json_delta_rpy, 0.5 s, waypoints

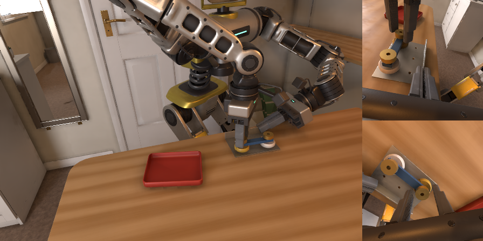R 322 -272 824, 0 0 -100, 37 -93 0, 39. L 316 -165 802, -50 -74 -45, -83 56 0, 3. Base. Camera 612 -709 1189, -67 55 -51, 67 73 -9

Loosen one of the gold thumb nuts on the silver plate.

{"right": {"position": {"x": -0.1, "y": 0.2, "z": 0.3}, "rotation": {"roll": 0.0, "pitch": 0.0, "yaw": 0.2}, "grip": 0.32}, "left": {"position": {"x": 0.0, "y": 0.1, "z": 0.0}, "rotation": {"roll": 0.0, "pitch": -0.1, "yaw": 0.0}, "grip": 0.00}}
